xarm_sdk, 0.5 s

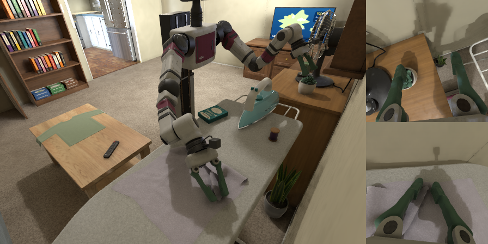R 603 -635 907, 77 -35 -53, -41 -91 0, 20. L 605 194 991, 61 -11 -78, -11 -99 5, 100. Camera 765 -923 1367, -56 60 -57, 76 65 -6
right.set_servo_cartesian([603.0, -634.7, 907.1, -179.9, -57.9, -24.5])
right.set_gripper_position(167)
left.set_servo_cartesian([605.0, 193.5, 990.7, 176.6, -38.5, -4.3])
left.set_gripper_position(850)

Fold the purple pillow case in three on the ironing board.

right.set_servo_cartesian([583.3, -620.7, 935.7, -180.3, -57.2, -23.2])
right.set_gripper_position(218)
left.set_servo_cartesian([605.1, 193.4, 990.6, 176.6, -38.5, -4.3])
